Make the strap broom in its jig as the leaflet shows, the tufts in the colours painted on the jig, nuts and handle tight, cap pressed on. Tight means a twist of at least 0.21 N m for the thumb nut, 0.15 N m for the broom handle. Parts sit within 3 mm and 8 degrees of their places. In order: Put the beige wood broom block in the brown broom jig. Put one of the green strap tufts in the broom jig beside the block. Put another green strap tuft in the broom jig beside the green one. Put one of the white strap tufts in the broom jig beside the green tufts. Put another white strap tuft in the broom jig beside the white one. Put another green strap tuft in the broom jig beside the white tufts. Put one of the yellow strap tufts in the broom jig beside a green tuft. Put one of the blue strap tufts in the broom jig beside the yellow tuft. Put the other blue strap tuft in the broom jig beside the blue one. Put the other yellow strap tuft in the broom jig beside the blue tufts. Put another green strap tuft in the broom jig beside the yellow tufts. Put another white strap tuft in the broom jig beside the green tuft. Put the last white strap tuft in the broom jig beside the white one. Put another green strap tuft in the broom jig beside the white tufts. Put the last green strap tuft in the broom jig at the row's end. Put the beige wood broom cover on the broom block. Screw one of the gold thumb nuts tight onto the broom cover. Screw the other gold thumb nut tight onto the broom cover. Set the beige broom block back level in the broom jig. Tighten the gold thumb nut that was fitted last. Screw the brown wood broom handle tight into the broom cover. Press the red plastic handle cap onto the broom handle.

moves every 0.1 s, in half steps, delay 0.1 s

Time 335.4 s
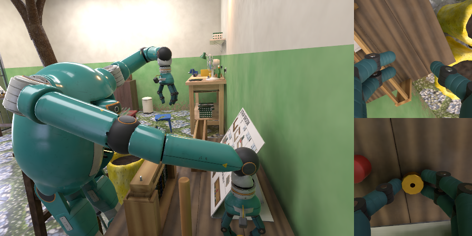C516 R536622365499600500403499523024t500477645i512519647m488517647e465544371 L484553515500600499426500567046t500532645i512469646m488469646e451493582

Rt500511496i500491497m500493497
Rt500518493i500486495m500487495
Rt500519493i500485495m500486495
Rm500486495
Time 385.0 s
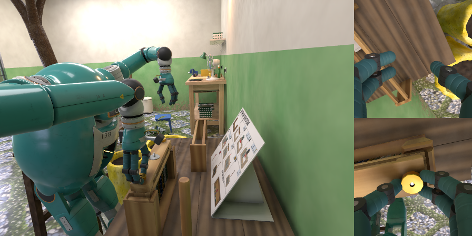C516 R468578380500600500467499406019t500479645i512517646m488514646e421516322 L484553515500600499426500567046t500532645i512469646m488469646e451493582

hold
Rt500513495i500490496m500488495
Rt500504499i500496499m500496499
Rt500499500i500501500m500501500
Rt500498500i500502500m500502500
Rt500497500i500503500m500503500
R500500500t500496500i500504500m500503500
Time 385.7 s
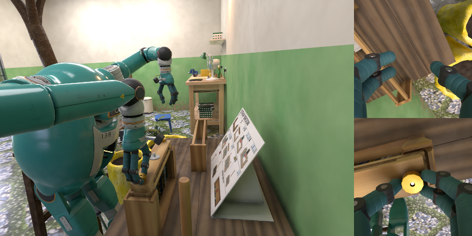C516 R468578380500600500467500406023t500477645i512519647m488516647e421516322 L484553515500600499426500567046t500532645i512469646m488469646e451493582

Rt500493500i500509499m500512499
Rt500496500i500508499m500513499
Ri500506500m500509500
Rm500503500
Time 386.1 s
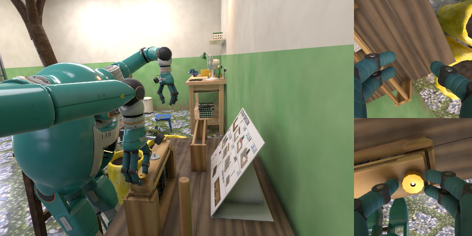C516 R468578380500600500467500405039t500471645i512527646m488527646e421516322 L484553515500600499426500567046t500532645i512469646m488469646e451493582

Ri500500501
hold
hold
R500500500500482500500e499492502
R500500500500458500500
